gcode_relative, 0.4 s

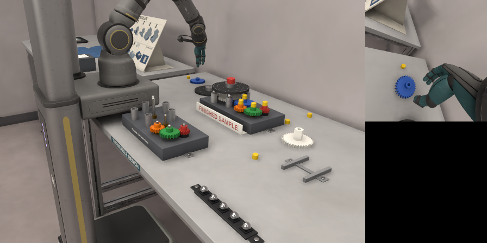R 520 158 99, 0 0 -100, 76 65 -1, 40, tips 13 13 104, 17 66 105, 4 66 105. Base. Camera -338 -1098 457, 48 78 -40, 85 -52 0

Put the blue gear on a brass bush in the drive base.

G91 G1 X3.7 Y13.3 Z-44.4 A-0.1 B0.1 C0.2 S39.5
